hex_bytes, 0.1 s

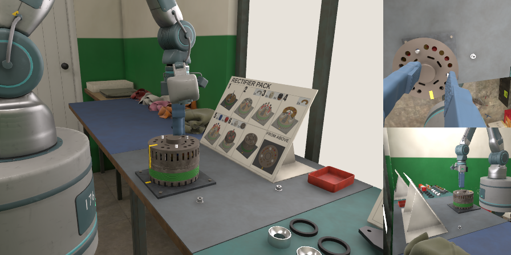R -35 235 799, 2 100 -6, 10 -6 -99, 48. Camera 399, 0 27 96, 100 0 0

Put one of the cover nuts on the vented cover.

84D8908277E97FE89B81C
